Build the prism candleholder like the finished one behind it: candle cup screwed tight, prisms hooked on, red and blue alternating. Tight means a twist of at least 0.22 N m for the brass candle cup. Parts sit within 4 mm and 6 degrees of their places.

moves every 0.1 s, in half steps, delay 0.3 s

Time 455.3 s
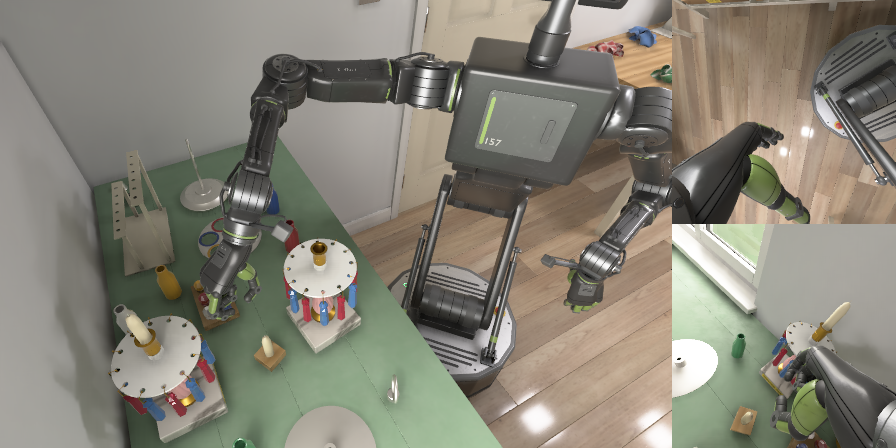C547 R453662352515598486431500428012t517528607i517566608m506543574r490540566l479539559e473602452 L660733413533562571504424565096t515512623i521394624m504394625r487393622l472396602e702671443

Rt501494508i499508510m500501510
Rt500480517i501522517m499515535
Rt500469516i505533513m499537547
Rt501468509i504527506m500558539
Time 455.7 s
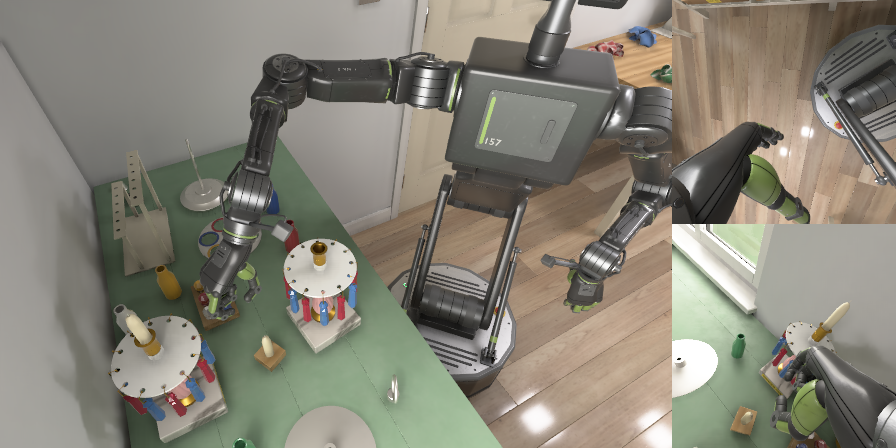C547 R454661352515598485431500428012t517528607i517567609m506543574r490540566l479539559e473602452 L660733413533562571504424565096t515512623i521394624m504394625r487393622l472396602e702671443

Rt499479501i505516500m501544518
Rt497490498i503507499m501527502
Rt497496499m501512499
hold
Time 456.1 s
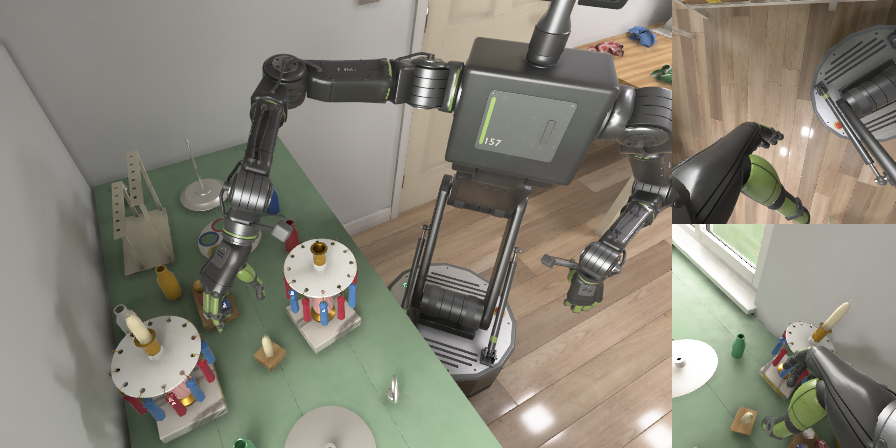C547 R453661352515598485431500428074t518498625i520599625m505576622r490540566l479539559e473602452 L660733413533562571504424565096t515512623i521394624m504394625r487393622l472396602e702671443

Rt499503501i501497501m500497500
R503500507498500499500t500513501i501485501m500488500
R503502512497500498500t500514501m500488500
R504504518496500495500t500512500i500489500m500488500
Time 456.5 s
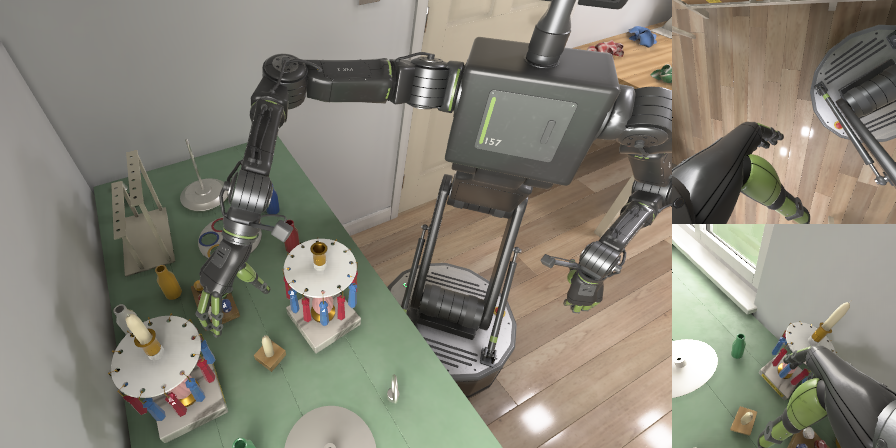C547 R453661352515598485431500428096t515488623i523606624m506605625r490540566l479539559e473602452 L660733413533562571504424565096t515512623i521394624m504394625r487393622l472396602e702671443

R505504521495500494500t500510500i500490500m500488500
R504504522495500494500t500513500i500488500m500488500
R505504521495498494500t500514500i500489500m500488500
R504510515495498494500t500501500i500501500m500499500
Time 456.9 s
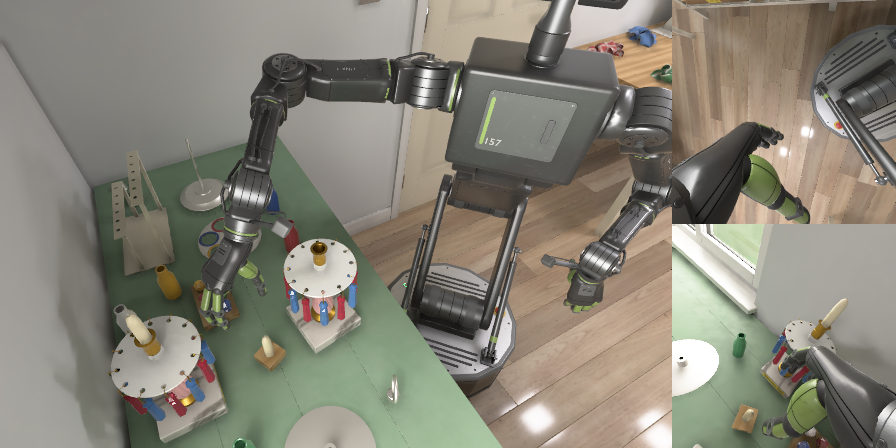C547 R454662354517597484431500428075t515502624i524591625m506592625r490540566l479539559e472603455 L660733413533562571504424565096t515512623i521394624m504394625r487393622l472396602e702671443

R500518510495498494500t500504500i500499500m500497500r500500499l500500499
R498524506491496491500i500495500m500496500r501500500l500500501
R497528505491496489500i500495500m500495500r501500500
R497532505491496489500t500499500i500499500m500499500r500500501
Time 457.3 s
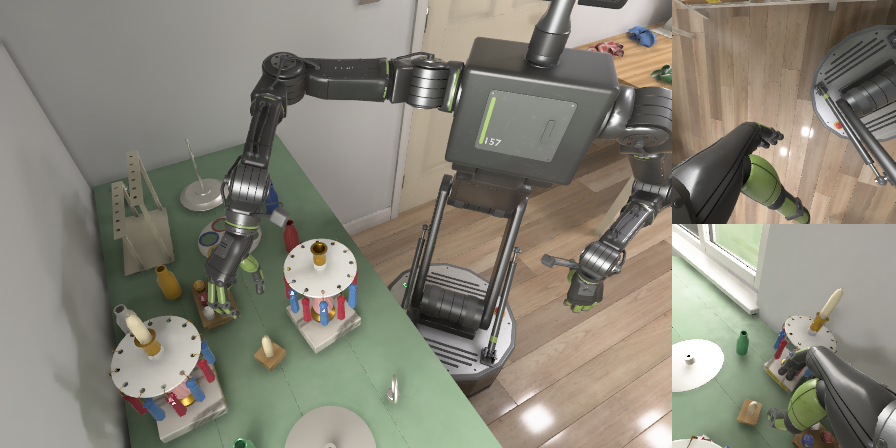C547 R455664358521596479431500427049t515515625i524580626m506579625r490540566l479539559e471605460 L660733413533562571504424565096t515512623i521394624m504394625r487393622l472396602e702671443

R498532506491496489500t500505499i500498499m500498499r499500499l500500499
R498532506491496489500t500501500i500498500m500499500r499500500l500499500
R498532503490496490500t500505499i499496499m500497499r500500499l500500499
R496534502491496491500t500499500i500499500m500500501
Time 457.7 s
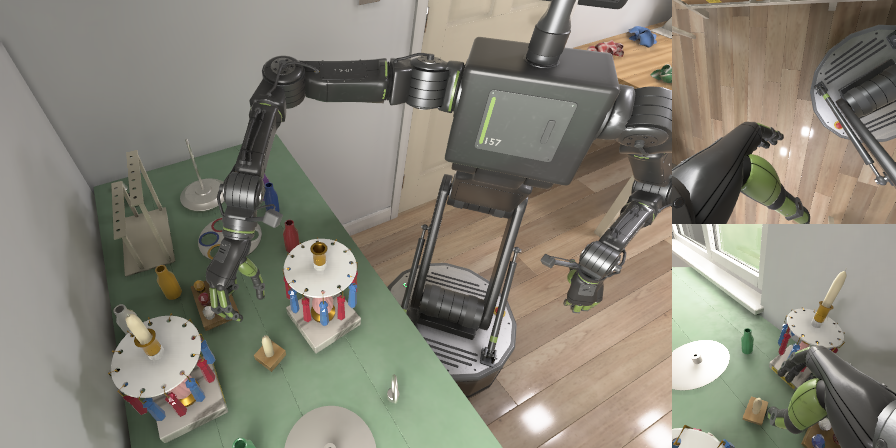C547 R454670359529592474434500425045t515516625i524577626m506576625r491540566l479539560e471608462 L660733413533562571504424565096t515512623i521394624m504394625r487393622l472396602e702671443

R496534502493496490500r500500501l501500500
R494536501493496490500t500499501r500500501
R494540501491496491500i500501500
R497538498493496493500
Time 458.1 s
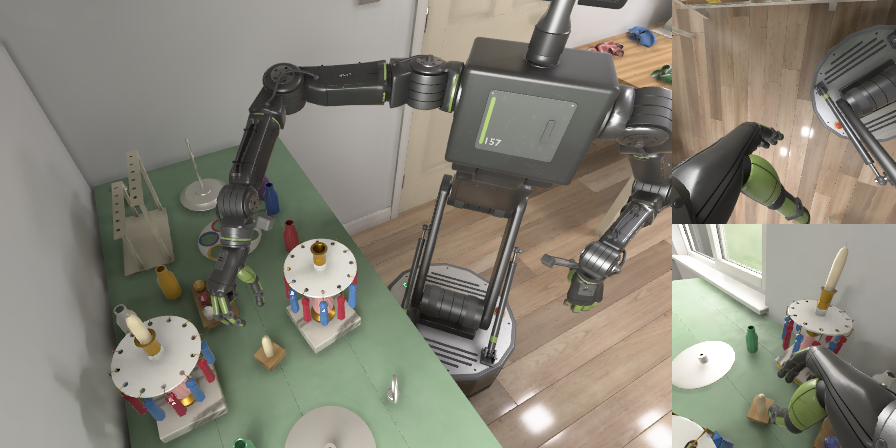C547 R453678360537588469436500423039t515520624i523574625m506574625r490540565l478539559e471613463 L660733413533562571504424565096t515512623i521394624m504394625r487393622l472396602e702671443

R497532498495496494500
R498520499
hold
hold
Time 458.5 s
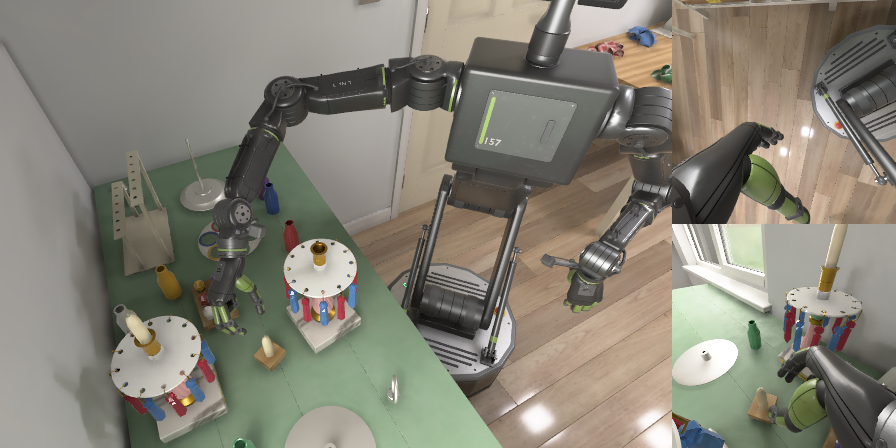C547 R452686360544583466438500421042t515518625i524575625m506575626r490540566l479539560e471620461 L660733413533562571504424565096t515512623i521394624m504394625r487393622l472396602e702671443

R502496501500500500500
hold
R504502498
R513512489
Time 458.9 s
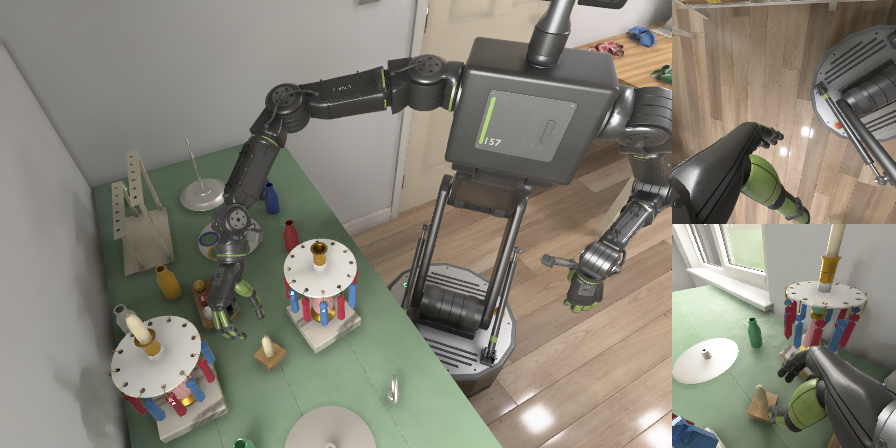C547 R451689360545582465439500421042t515519625i524575625m506575626r490540566l479539560e472622460 L660733413533562571504424565096t515512623i521394624m504394625r487393622l472396602e702671443

R522522483
R523526485e502506480
R521522488
R515516489
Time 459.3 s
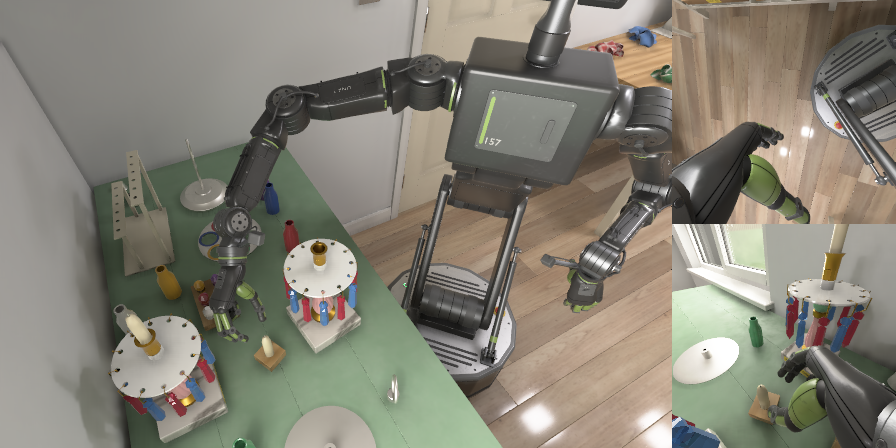C547 R453691359545582465439500421042t515519625i524575625m506575626r490540566l479539560e472623459 L660733413533562571504424565096t515512623i521394624m504394625r487393622l472396602e702671443

R516516492
R513516492
R513516492
R511514491
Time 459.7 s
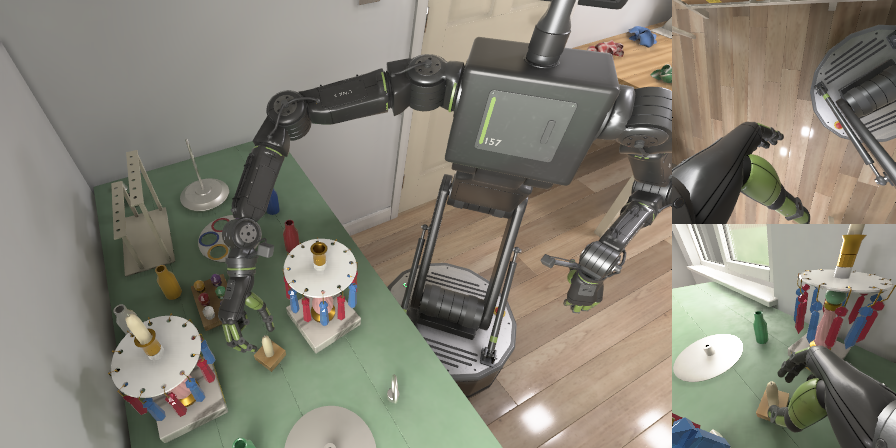C547 R456696356545582465439500421042t515519625i524575625m506575626r490540566l479539560e473625456 L660733413533562571504424565096t515512623i521394624m504394625r487393622l472396602e702671443

R510510493
hold
R503500500
hold
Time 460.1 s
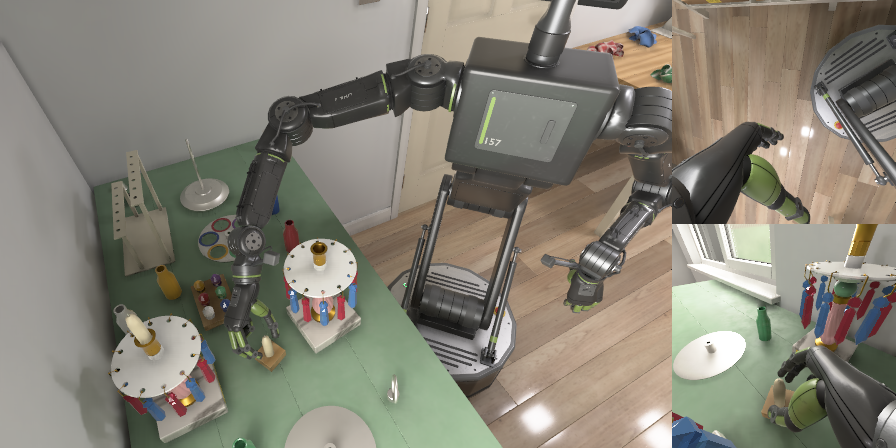C547 R459700354546582465439500421042t515519625i524575625m506575626r490540566l479539560e473627453 L660733413533562571504424565096t515512623i521394624m504394625r487393622l472396602e702671443

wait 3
R503496500
R504496498
hold
hold
